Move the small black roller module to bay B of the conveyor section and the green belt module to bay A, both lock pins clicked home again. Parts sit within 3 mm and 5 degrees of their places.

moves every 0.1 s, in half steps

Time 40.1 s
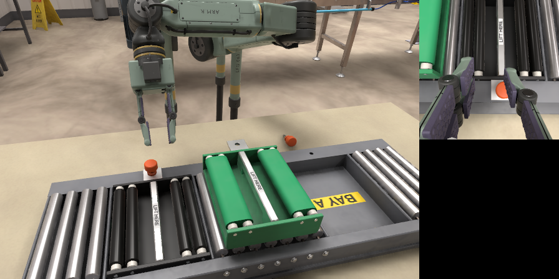C535 R476582371512580441402500479035e551545437

R586492466538500507500
R591496463536500508500
R591498463535500506500
R590500464535500506500
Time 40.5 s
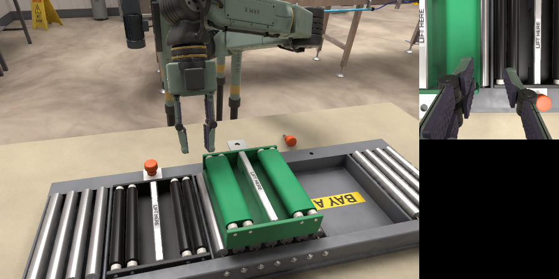C535 R495581363507593465402500479035e557549441

R590500464535500506500
R589504462535500506500
R591508459537500506500
R576514460531500504500
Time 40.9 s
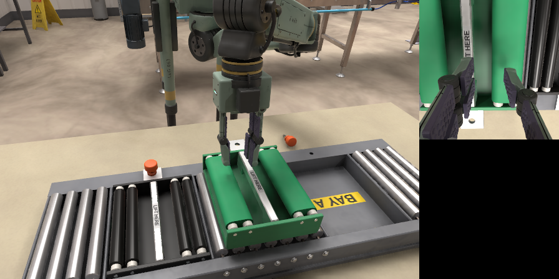C535 R515582355501600491402499480035e554551437

R558518465524498503500e460496471
R536514474514498501500e468488483
R518506486e485492492
hold
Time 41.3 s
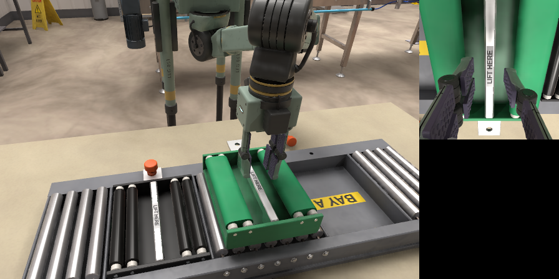C535 R521585351499600501402499479035e548550433

hold
hold
R500522500
R500544500
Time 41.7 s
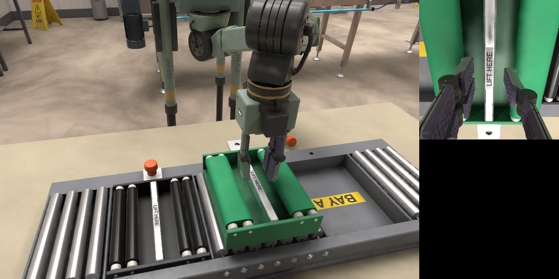C535 R521588351500600500402500479035e549551433

R500554500
R497546499
R498528501
hold
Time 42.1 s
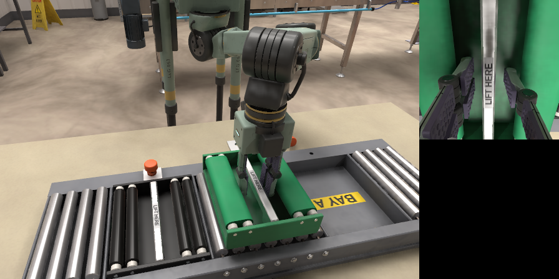C535 R521596351500600500402500479035e551556433

hold
hold
R500500500500500500465
hold
hold
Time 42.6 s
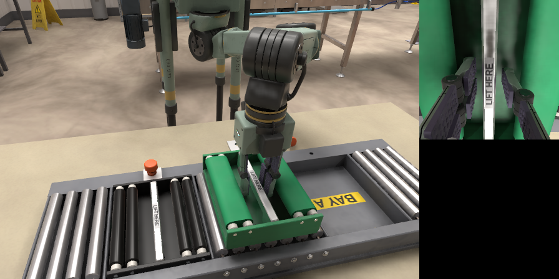C535 R521596351500600500402500479026e552556433

hold
hold
hold
hold
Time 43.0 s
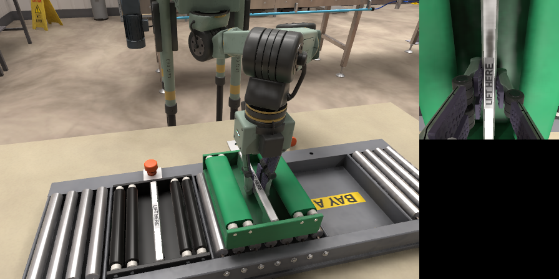C535 R521596351500600500402500479014e552556433

hold
R500498500
R500488500
R502474499
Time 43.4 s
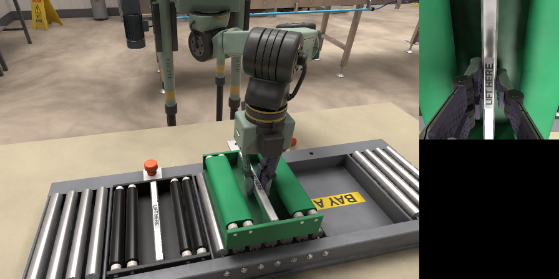C535 R521596351500600500402500479013e552556433

R510458502
R526448507
R558458515
R589476519
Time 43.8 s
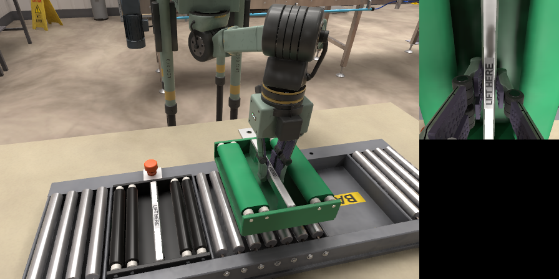C535 R527589352500600500402500479013e552552435

R602490521
R602494523
R602494523
R600494522
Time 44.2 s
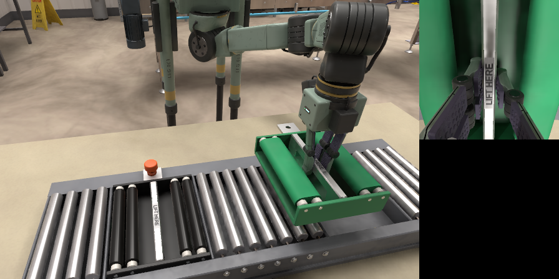C535 R551588357500600500402500479013e561553443

R597500521
R590508521
R562524515
R526534507
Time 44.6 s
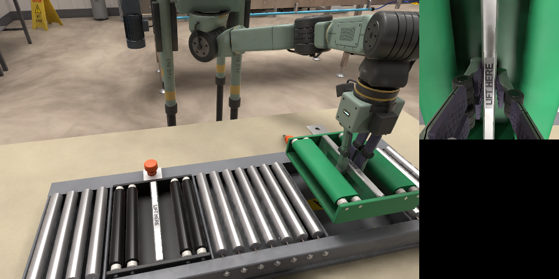C535 R567592361500600500402500479013e567555448

R502522499
R498502501
hold
hold
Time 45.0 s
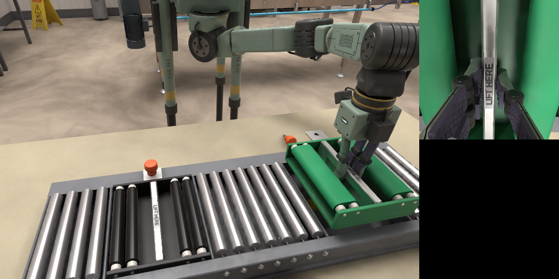C535 R567596361500600500402500479013e568556449

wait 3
R498490501
hold
hold
R499492503
hold
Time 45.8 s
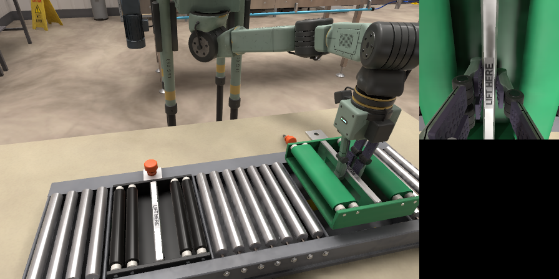C535 R567596361500600500402500479013e568556449

R499498503
R499508503
R499518503
R500522500
